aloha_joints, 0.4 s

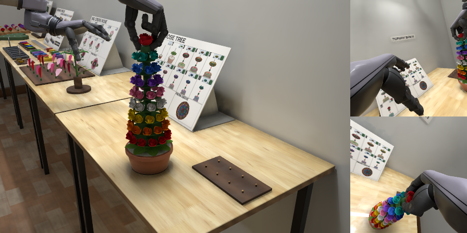R joints 1 10 98 -2 -64 22, 489 -360 328, 0 1 -100, 95 -32 -1, 14, tips 15 30 124, 21 57 126, 5 59 124, -12 42 56, -28 40 51. L joints 1 -5 78 74 -41 -68, 497 34 258, 31 -59 -75, -76 32 -56, 96, tips 15 12 123, 26 -105 124, 5 -106 125, -16 -106 122, -40 -102 103. Torso joints 727. Base. Camera 118 -1032 468, 52 76 -39, 83 -56 0
[0.026, -0.094, 1.354, 1.294, -0.716, -1.189, 1.00, 0.015, 0.012, 0.123, 0.026, -0.105, 0.124, 0.005, -0.106, 0.125, -0.016, -0.106, 0.122, -0.040, -0.102, 0.103, 0.019, 0.179, 1.711, -0.040, -1.125, 0.382, 0.14, 0.015, 0.030, 0.124, 0.021, 0.057, 0.126, 0.005, 0.059, 0.124, -0.012, 0.042, 0.056, -0.028, 0.040, 0.051, 0.727, 0.000, 0.000, 0.000]

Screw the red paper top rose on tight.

[0.025, -0.095, 1.355, 1.294, -0.716, -1.189, 1.00, 0.015, 0.012, 0.123, 0.026, -0.105, 0.124, 0.005, -0.106, 0.125, -0.016, -0.106, 0.122, -0.040, -0.102, 0.103, 0.058, 0.086, 1.640, -0.313, -1.190, 0.695, 0.00, 0.016, 0.040, 0.122, 0.021, 0.051, 0.124, 0.005, 0.055, 0.122, -0.012, 0.042, 0.056, -0.027, 0.040, 0.051, 0.727, 0.000, 0.000, 0.000]
